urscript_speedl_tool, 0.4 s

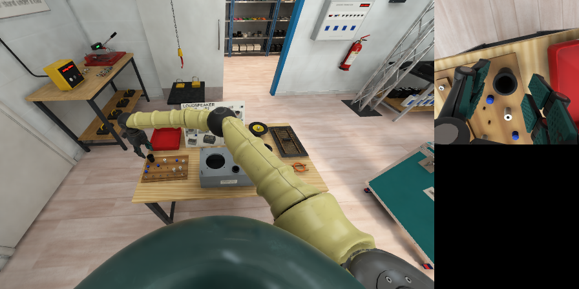R -436 681 557, 0 100 0, 43 0 90, 54. Base. Head -5 48. Camera 783, 0 74 67, 100 0 0

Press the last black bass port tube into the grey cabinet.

speedl(in_tool([-0.028, 0.004, 0.050, 0.00, 0.00, 0.00]), a=5)
rq_move(131)
set_base([0.000, 0.000, 0.000])
set_head([0.00, 0.00])
